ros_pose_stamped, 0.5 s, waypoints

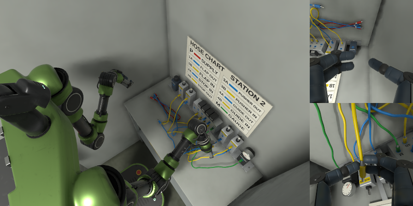R 590 -181 152, 37 -7 -93, 42 90 10, 5, tips 0 -10 128, 12 11 130, -12 12 130. L 418 419 298, 57 0 -82, 0 100 0, 24, tips 0 21 130, 12 -20 131, -12 -20 131. Base. Camera 212 -380 1277, 22 48 -85, 83 -54 -10
right_pose: {position: {x: 0.5896, y: -0.1813, z: 0.1519}, orientation: {x: 0.219, y: 0.957, z: 0.008, w: 0.191}}
right_gripper: {position: 0.0049}
right_thumb: {thumb_x: 0.0000, thumb_y: -0.0103, thumb_z: 0.1276}
right_index: {index_x: 0.0115, index_y: 0.0111, index_z: 0.1298}
right_middle: {middle_x: -0.0115, middle_y: 0.0124, middle_z: 0.1304}
left_pose: {position: {x: 0.4185, y: 0.4191, z: 0.2980}, orientation: {x: 0.000, y: 0.954, z: 0.000, w: 0.300}}
left_gripper: {position: 0.0244}
left_thumb: {thumb_x: 0.0000, thumb_y: 0.0213, thumb_z: 0.1296}
left_index: {index_x: 0.0115, index_y: -0.0200, index_z: 0.1306}
left_middle: {middle_x: -0.0115, middle_y: -0.0202, middle_z: 0.1306}
base: {forward: 0.0000, left: 0.0000, turn_left: 0.000}

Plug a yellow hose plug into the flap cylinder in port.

right_pose: {position: {x: 0.6467, y: -0.1616, z: 0.1083}, orientation: {x: 0.038, y: 0.998, z: -0.004, w: 0.040}}
right_gripper: {position: 0.0002}
right_thumb: {thumb_x: 0.0000, thumb_y: 0.0048, thumb_z: 0.1173}
right_index: {index_x: 0.0115, index_y: -0.0006, index_z: 0.1228}
right_middle: {middle_x: -0.0115, middle_y: -0.0012, middle_z: 0.1229}
left_pose: {position: {x: 0.4185, y: 0.4192, z: 0.2980}, orientation: {x: 0.000, y: 0.954, z: 0.000, w: 0.300}}
left_gripper: {position: 0.0245}
left_thumb: {thumb_x: 0.0000, thumb_y: 0.0220, thumb_z: 0.1298}
left_index: {index_x: 0.0115, index_y: -0.0207, index_z: 0.1308}
left_middle: {middle_x: -0.0115, middle_y: -0.0201, middle_z: 0.1306}
